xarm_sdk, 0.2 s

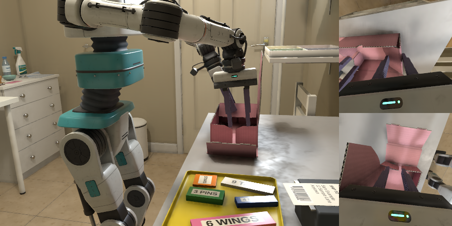R 506 -107 79, 11 -1 -99, -99 3 -11, 44. L 483 96 74, 43 -17 -89, 4 98 -17, 46. Base. Camera 508 -1043 361, -23 94 -26, 97 23 -4
right.set_servo_cartesian([505.9, -106.6, 78.6, -173.8, -0.2, -91.8])
right.set_gripper_position(293)
left.set_servo_cartesian([483.5, 96.1, 73.9, -169.3, 25.5, -178.0])
left.set_gripper_position(307)
base.move(0.0, 0.0, 0.0)

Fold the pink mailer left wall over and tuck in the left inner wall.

right.set_servo_cartesian([504.5, -106.8, 70.4, -174.8, -0.1, -91.6])
right.set_gripper_position(292)
left.set_servo_cartesian([486.8, 98.1, 77.8, -169.1, 25.7, -178.4])
left.set_gripper_position(241)
